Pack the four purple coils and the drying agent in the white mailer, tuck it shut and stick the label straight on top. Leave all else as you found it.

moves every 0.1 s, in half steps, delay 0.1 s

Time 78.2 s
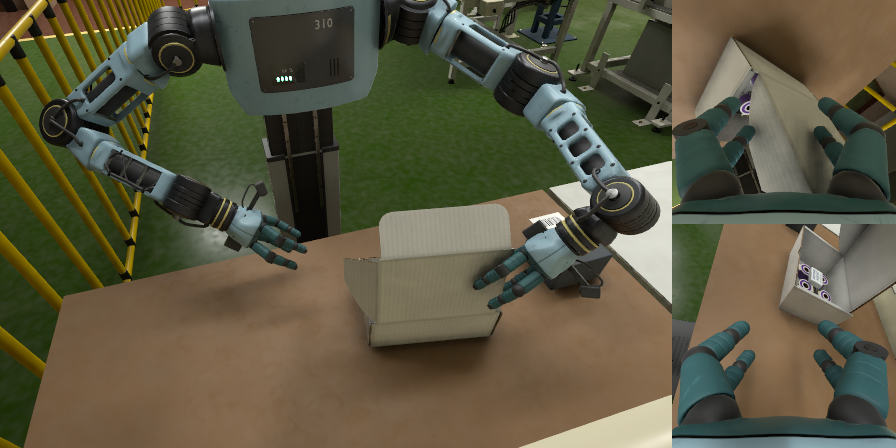C544 R477648387583555489511465407070t519457631i519543631m481543631r481457631e368601432 L568639355438578499450459424075t518543631i519452631m481458631r481543631e589584431

R520564551557570472500 L550532530566464476500m500499500
R516558548553566473500 L546532531562466477500
R512542534538548481500 L533522523546474483500m500498500
R505524520522528489500 L516510517528486489500
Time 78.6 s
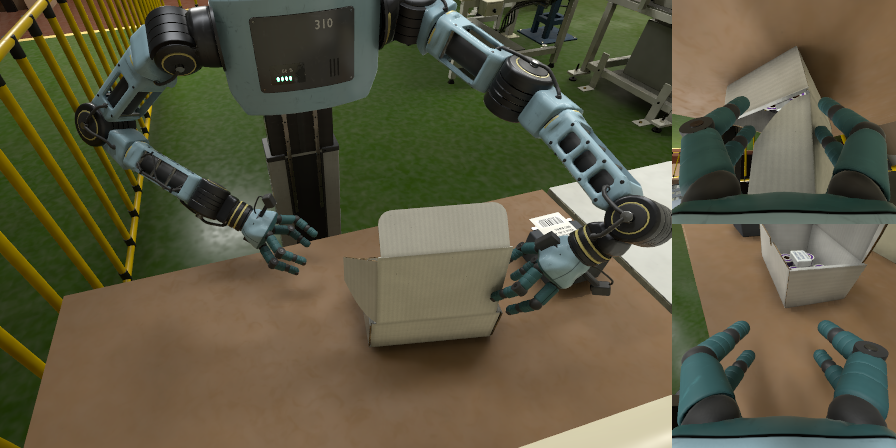C544 R480658394584547473471496404070t519457631i519543631m481543631r481457631e374610451 L576644360445582516464494407070t518543631i519457631m481458631r481545631e578582420

Lr500497499
hold
L499500504501500498500r500497499
Lr500496500
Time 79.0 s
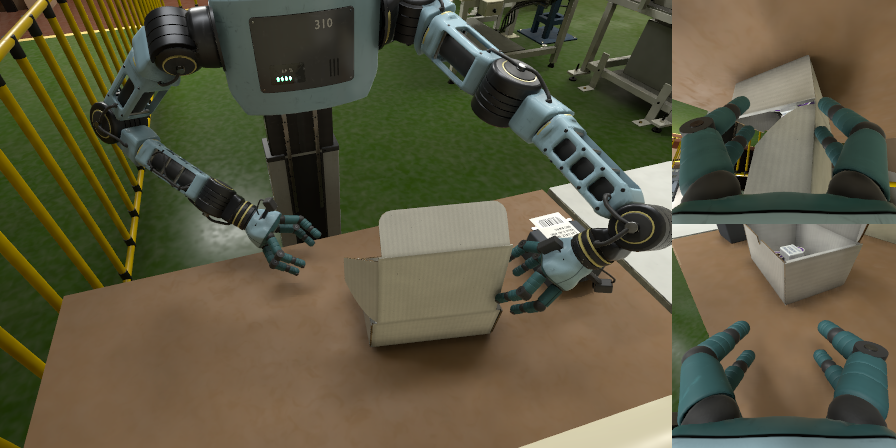C544 R480659395583547471466501406070t519457631i519543631m481543631r481457631e375611454 L577644361447583519466500406070t518543631i519457631m481457631r481545630e574582418

hold
hold
hold
Lr500497501
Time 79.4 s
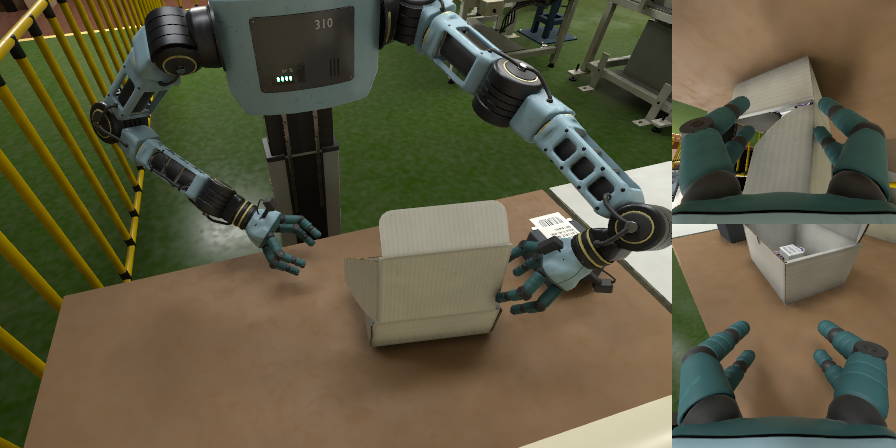C544 R480659395583547471467500406070t519457631i519543631m481543631r481457631e375611454 L577644361447583519466499406070t518543631i519457631m481457631r481543631e575582418

R501498502
hold
hold
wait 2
R516502479500490500500 L501498502501494498500t500512500i500488500m500488500r500511500
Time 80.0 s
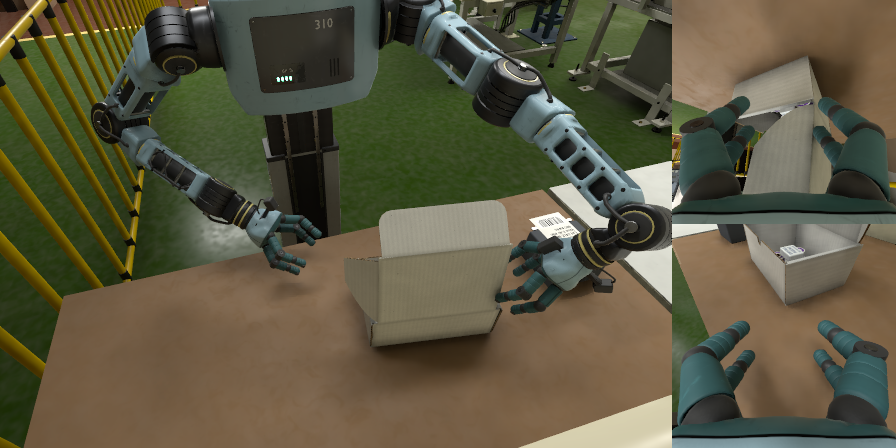C544 R480659395583547471467500406070t519457631i519543631m481543631r481457631e376611455 L577644361447583519466499406070t518543631i519457631m481457631r481543631e575582418

R531504454500480500500e517528422 L504498499501488498500t500514500i500486500m500486500r500516500
R542506435500472500500e529536398 L511498499499482496500r500515499
R546506427500470500500 L516500500499476496500r500507499
R549504426500468500500 L530500510500466494500i500498500
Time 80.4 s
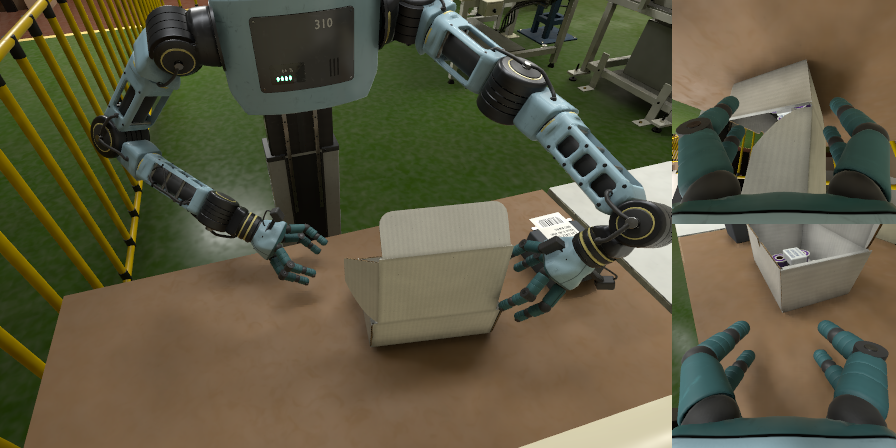C544 R487660386586547482479501402070t519457631i519543631m481543631r481457631e380616441 L579645360448584514475500403097t518557631i519444631m481444631r481557631e580582422

R551500427500468500500 L540500521500456494500
R551498427500468500500 L540510537498454493500r500499500
R550498428500470500500 L528522551498458493500
R550500428499470502500 L510538556499466496500
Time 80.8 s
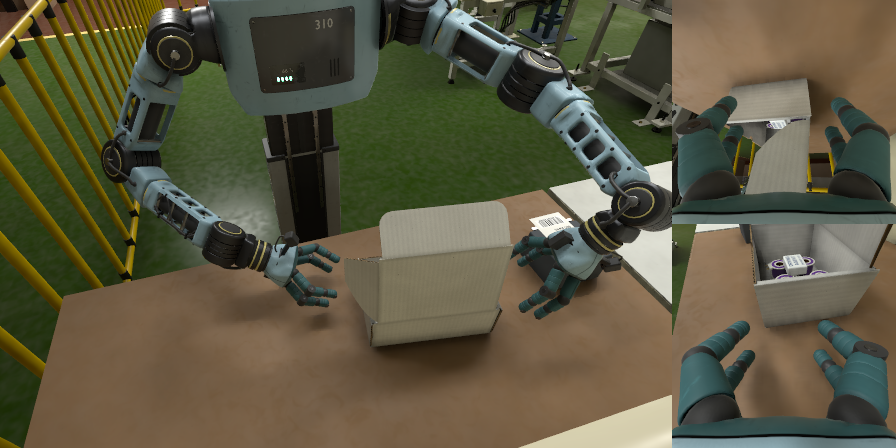C544 R496661373588547499498501400070t519457631i519543631m481543631r481457631e391622425 L585647364450586500500500400098t518557631i519443631m481444631r481557631e594584437

R547500432498472501500 L494548554499476498500
R531500452498480501500 L482560545500486500500
R515498475 L476564537
L479546525
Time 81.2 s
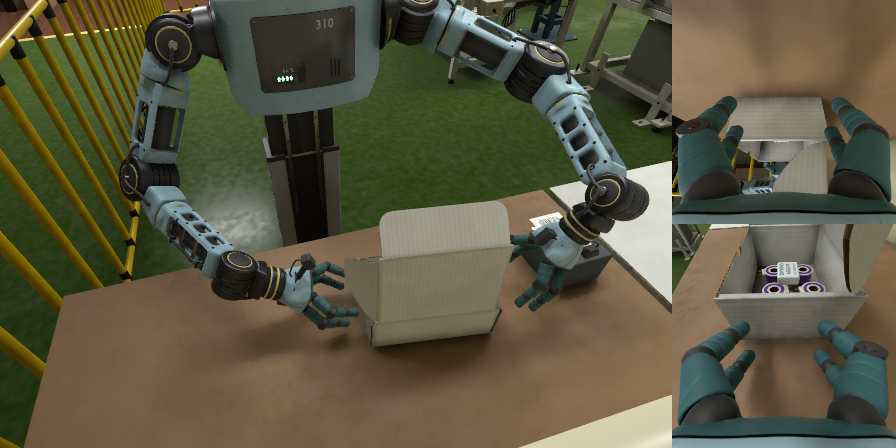C544 R502661364588547510511500401070t519457631i519543631m481543631r481457631e402623415 L583656372451587495511500401098t518557631i519443631m481443631r481557631e599586447

R498500501500500500500 L486524515
R498500501
hold
hold
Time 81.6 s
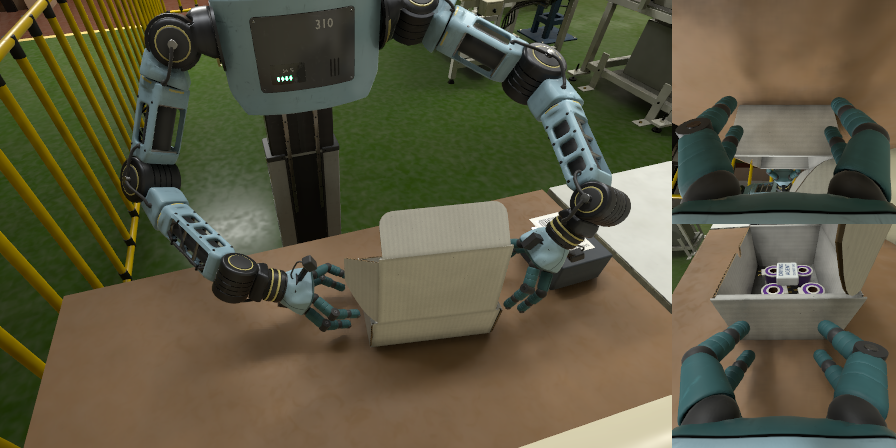C544 R502661364588547510512500401070t519457631i519543631m481543631r481457631e402623414 L582659373451587495511500401098t518557631i519443631m481443631r481557631e599588448

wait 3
R497498503 L499496504
hold
hold
L499498502
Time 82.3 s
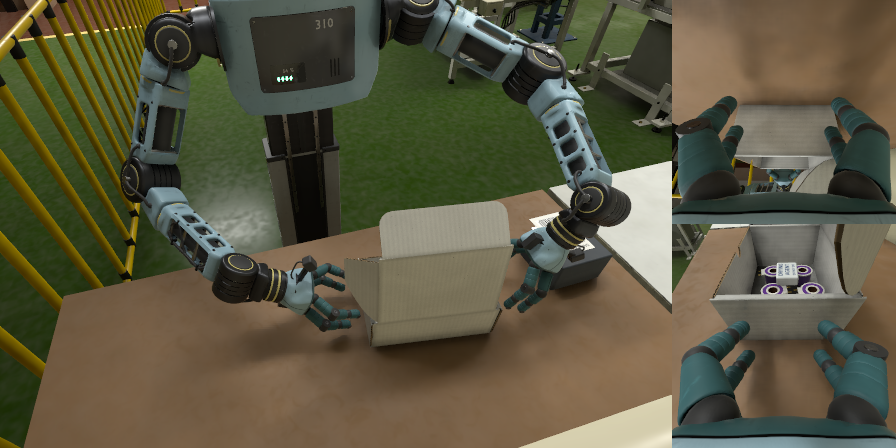C544 R502661364588547510511500401070t519457631i519543631m481543631r481457631e402623415 L582659373451587495511500401098t518557631i519443631m481443631r481557631e599587448

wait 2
R505500503 L485498500
R512500503 L475496500
R515500504 L471498499
R513500506 L473498501
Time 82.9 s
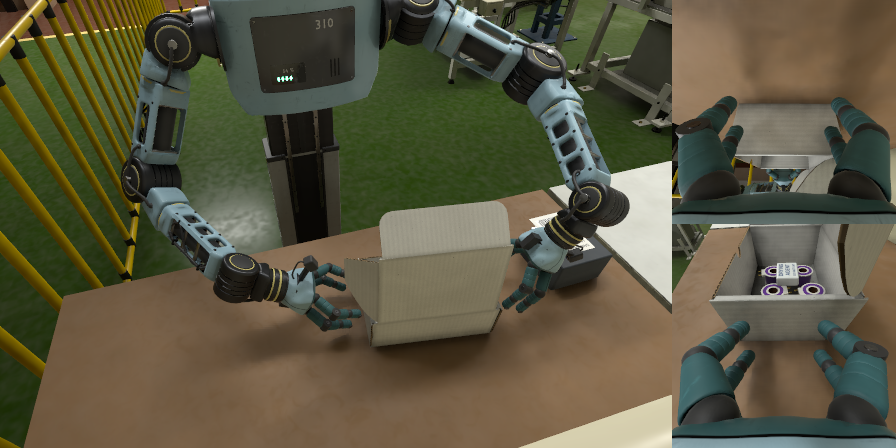C544 R503661365588547510511500401070t519457631i519543631m481543631r481457631e403623414 L580659373451587495511500401098t518557631i519443631m481443631r481557631e599588449

R498498506 L471500507500498500500
R478498505500498500500 L465498515500496500500
R459496506500494500500 L453498523500494500500
R446496508500492500500 L439498527500494500500
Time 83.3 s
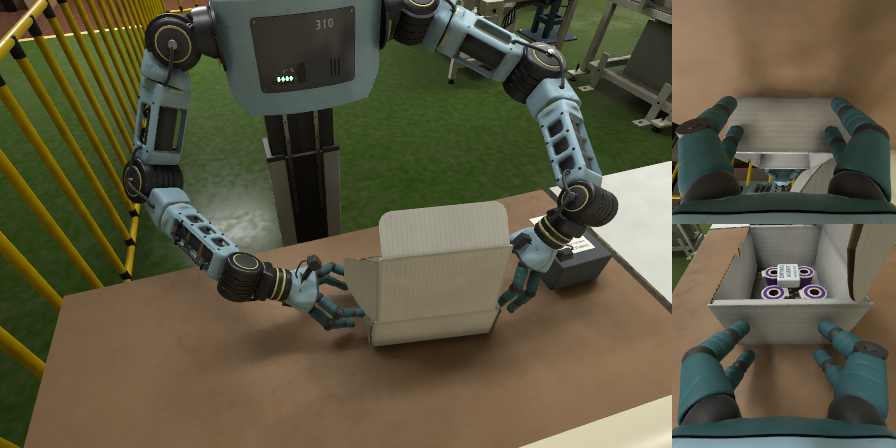C544 R503661365587547511512500401070t519457631i519543631m481543631r481457631e402623415 L575659374451587494512500401098t518557631i519443631m481443631r481558631e600587451

R435498512500492500500 L432498531500492500500
R429498510500492500500 L427500532500492500500
R425500511500490500500 L422500535499492502500
R423500509500490500500 L418498534499492502500r500498501
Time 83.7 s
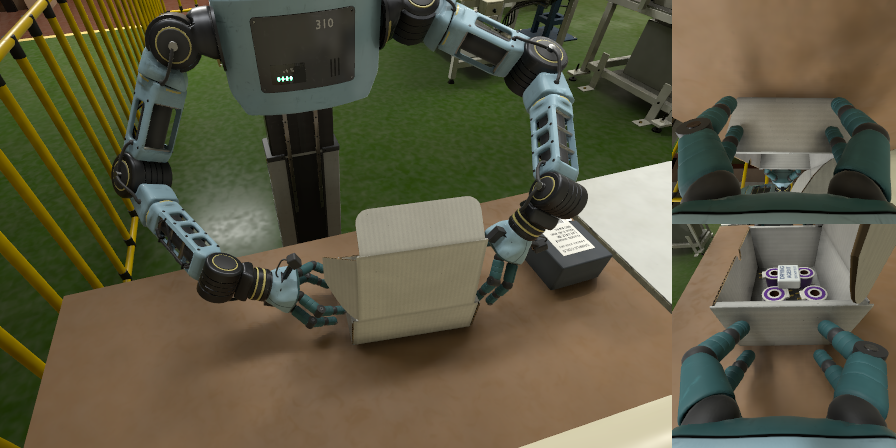C544 R492661367587548515516500401070t519457631i519543631m481543631r481457631e395621417 L564659379452587491517500402098t518557631i519443631m481443631r481558631e602587456

R425500511501490498500 L417496534499492502500
R427500511501490498500 L419496532499492502500
R432500513500490500500 L423496531499492502500e501498502
R439500511500490500500 L430498529500494500500e501498498
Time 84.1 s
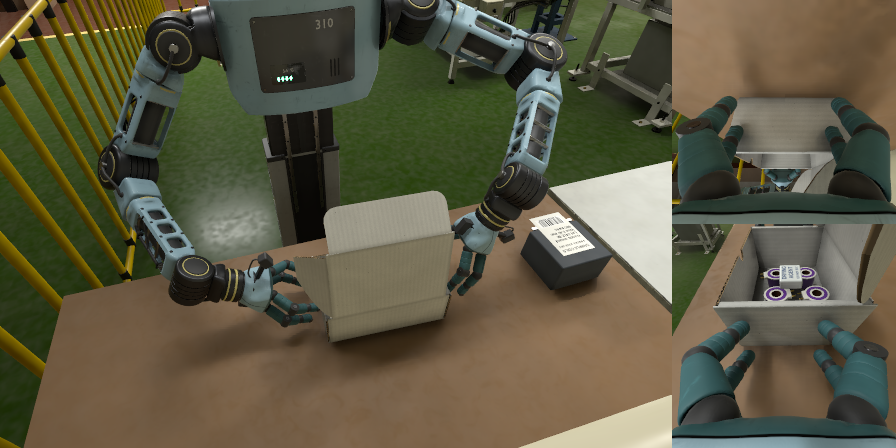C544 R479661368586547520522500402070t519457631i519543631m481543631r481457631e388618419 L550659384452587488523500403098t518557631i519443631m481443631r481558631e603586458

R448498507 L442498524500494500500
R458498503500494500500 L455500521
R465498499 L477498515r500498501
R469498498 L501498513
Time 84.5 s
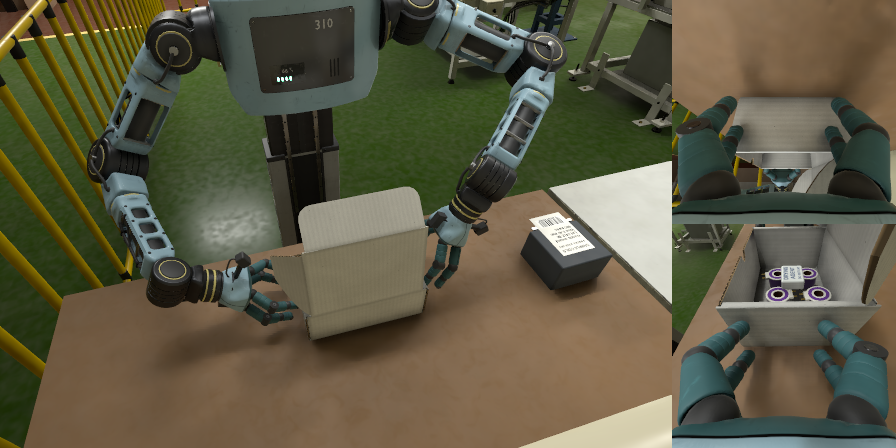C544 R471661369585547523526500403070t519457631i519543631m481543631r481457631e385616420 L541659388453587487526499404098t518557631i519443631m481443631r481557631e603586458

R462494494 L526492511
R457488491 L540484513r500499500
R465486493 L532486511r500501499
L519490507
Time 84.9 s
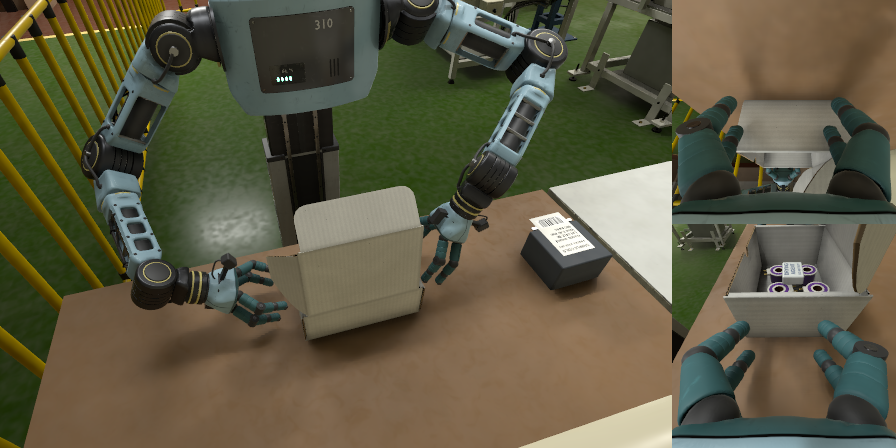C544 R464659368585547523526500404070t519457631i519543631m481543631r481457631e382614421 L546657390453587487526499403098t518557631i519443631m481443631r481556632e604584462

L505496503
L501498502500498500500
hold
hold
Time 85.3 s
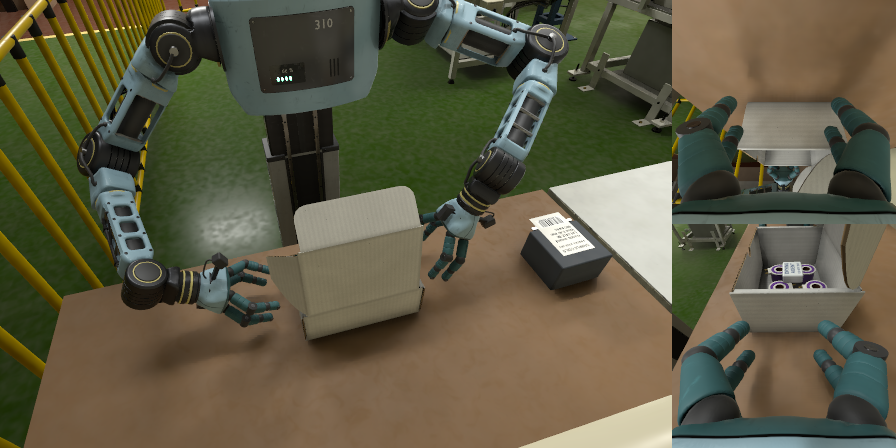C544 R463659367585547523526500404070t519457631i519543631m481543631r481457631e382613421 L546657390453587487526500404098t518557631i519443631m481443631r481557631e604584463

hold
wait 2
R502500501 L500500500
hold
hold
